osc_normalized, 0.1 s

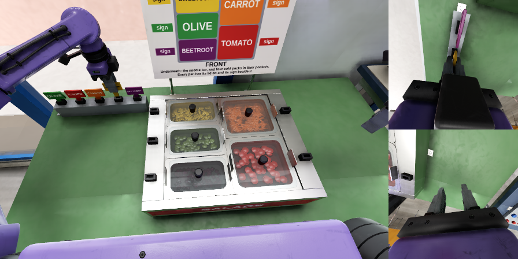R 338 -471 993, 0 0 -100, 50 -87 0, 40. L 598 245 902, 0 0 -100, -100 0 0, 9. Base. Head -4 58. Camera 119 -5 1359, 53 -4 -85, -7 -100 0

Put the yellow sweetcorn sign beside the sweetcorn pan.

[0.000, 0.000, 0.000, 0.000, 0.000, 0.000, 0.16, -0.003, 0.000, 0.024, 0.000, 0.000, 0.000, 1.00, 0.000, 0.000, 0.000, 0.000, 0.000]
